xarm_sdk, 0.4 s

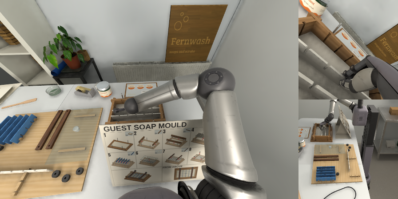R 496 36 62, 5 2 -100, 98 -18 4, 0, tips 12 32 104, 19 42 105, 4 44 105, -8 36 47. Base. Head -6 49. Camera 129 -9 564, 66 -6 -75, -10 -100 0
arm.set_servo_cartesian([495.8, 35.5, 62.4, 177.4, -1.9, 79.8])
arm.set_gripper_position(0)
arm.move_thumb(12.0, 31.7, 104.5)
arm.move_index(19.4, 41.5, 105.3)
arm.move_middle(4.1, 43.9, 104.7)
arm.move_ring(-8.4, 35.9, 46.5)
base.move(0.0, 0.0, 0.0)
head.move(-5.6, 48.7)

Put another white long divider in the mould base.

arm.set_servo_cartesian([495.4, 35.7, 55.9, 176.9, -1.0, 80.3])
arm.move_thumb(15.0, 48.0, 98.5)
arm.move_index(18.7, 37.5, 102.7)
arm.move_middle(4.1, 36.1, 100.3)
arm.move_ring(-8.4, 35.4, 46.8)
